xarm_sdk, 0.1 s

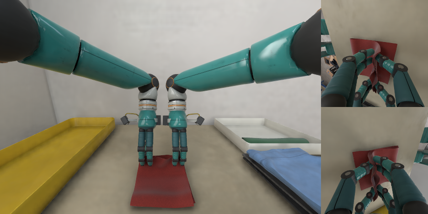R 499 -53 48, -38 0 -92, -92 -1 38, 0, tips 0 -9 146, 12 4 148, -12 8 148. L 499 42 49, -38 0 -92, 92 -1 -38, 0, tips 0 9 147, 12 -8 148, -12 -9 149. Base. Head 0 14. Camera 201 0 288, 97 0 -25, 0 -100 0
right.set_servo_cartesian([499.4, -53.0, 47.7, 157.6, 0.1, -89.7])
right.set_gripper_position(0)
right.move_thumb(0.0, -9.0, 146.1)
right.move_index(11.5, 4.3, 148.3)
right.move_middle(-11.5, 7.6, 148.1)
left.set_servo_cartesian([498.7, 42.5, 49.0, -157.6, 0.0, 89.5])
left.set_gripper_position(3)
left.move_thumb(0.0, 9.2, 146.6)
left.move_index(11.5, -8.0, 148.3)
left.move_middle(-11.5, -8.6, 148.5)
base.move(0.0, 0.0, 0.0)
head.move(0.1, 14.3)

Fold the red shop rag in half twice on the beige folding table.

right.set_servo_cartesian([503.2, -52.5, 42.0, 155.6, 0.1, -89.7])
right.move_thumb(0.0, 4.1, 139.7)
right.move_index(11.5, -7.5, 142.9)
right.move_middle(-11.5, -4.6, 142.9)
left.set_servo_cartesian([501.6, 42.3, 43.0, -155.5, 0.0, 89.2])
left.set_gripper_position(0)
left.move_thumb(0.0, -5.8, 139.2)
left.move_index(11.5, 5.3, 142.2)
left.move_middle(-11.5, 5.1, 142.4)
base.move(-0.1, 0.0, 0.0)
